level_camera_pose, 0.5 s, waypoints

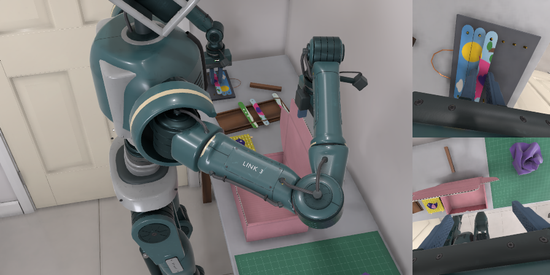R 217 754 801, 0 100 0, 23 0 -97, 110. L 3 1111 1465, 0 100 0, -98 0 -18, 17. Base. Camera 1141, -2 69 72, 100 3 0
R554689450500600500523500403110 L501778616500600500402500482017 B500500500

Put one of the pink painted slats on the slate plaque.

L500778616500600500401500483014
